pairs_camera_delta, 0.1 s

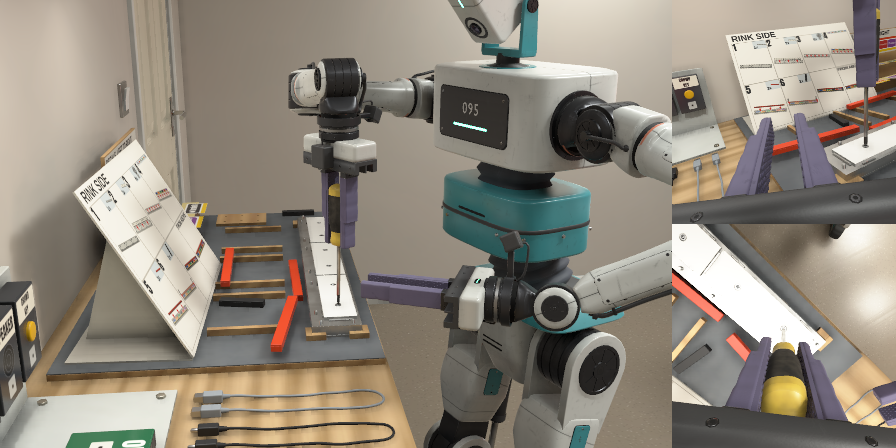R 6 22 1256, 1 96 28, 64 21 -74, 29. L 54 90 1115, -94 -8 33, 34 -27 90, 24. Base. Camera 531, -1 -96 -28

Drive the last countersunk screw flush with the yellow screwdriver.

R: position x=-1 y=+3 z=+2 rotation rx=-0.2 ry=-13.4 rz=-3.9 grip=-10 | L: position x=+0 y=+0 z=+0 rotation rx=+0.0 ry=+0.0 rz=+0.1 | base forward=+0 left=+0 turn_left=+0.0
